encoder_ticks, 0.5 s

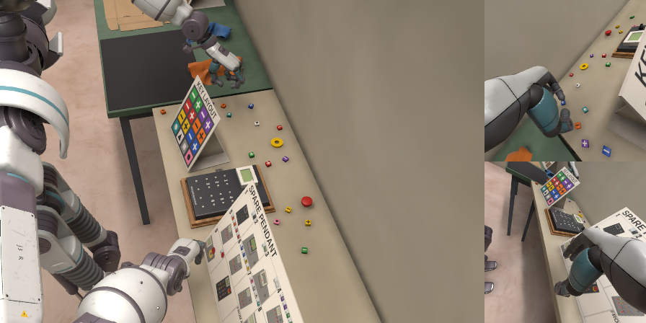R joints 31 90 -74 133 49 -16 3, 310 -293 877, 4 5 -100, 58 81 6, 70, tips 21 13 153, 30 103 155, 6 104 155. L joints 95 74 -123 101 92 -17 -7, 587 423 891, 0 -8 -100, -87 49 -4, 12, tips 24 -35 133, 26 -80 134, 8 -54 92. Torso joints 569. Base. Camera 275 -1005 2094, 17 65 -74, 97 -24 1
2402,3070,1211,3567,2608,1863,2080,70,21,13,153,30,103,155,6,104,155,3132,2891,645,3198,3091,1852,1971,12,24,-35,133,26,-80,134,8,-54,92,569,0,0,2048

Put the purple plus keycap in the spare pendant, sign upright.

2402,3070,1211,3567,2608,1862,2079,70,21,13,153,30,103,155,6,104,155,2855,2920,890,3111,3568,1820,1300,12,24,-35,134,26,-81,135,8,-54,93,569,0,0,2048
